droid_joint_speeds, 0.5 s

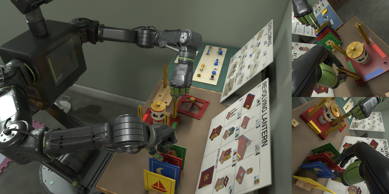R joints 92 41 -74 61 113 -78 -76, 615 -235 951, 31 0 -95, 0 100 0, 14, tips 14 32 124, 23 62 125, 6 61 125, -10 40 66, -21 39 59. L joints 83 18 -57 59 96 -88 -50, 573 52 931, 1 0 -100, -1 100 0, 3, tips 15 -34 124, 16 -58 125, 6 -45 63, -10 -43 56, -22 -42 51. Torso joints 294. Base. Camera 747 -643 1540, -30 70 -65, 92 38 -2

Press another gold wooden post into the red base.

[0.00, 0.00, 0.00, 0.00, 0.00, 0.00, 0.00, 0.85, 0.000, 0.000, 0.000, 0.000, 0.000, 0.000, 0.000, 0.000, 0.000, 0.000, 0.000, 0.000, 0.000, 0.000, 0.000, -0.02, 0.01, 0.00, 0.01, -0.01, 0.01, 0.00, 1.00, 0.000, 0.000, 0.000, 0.000, 0.000, 0.000, 0.000, 0.000, 0.000, 0.000, 0.000, 0.000, 0.000, 0.000, 0.000, 0.000, 0.000, 0.000, 0.000]
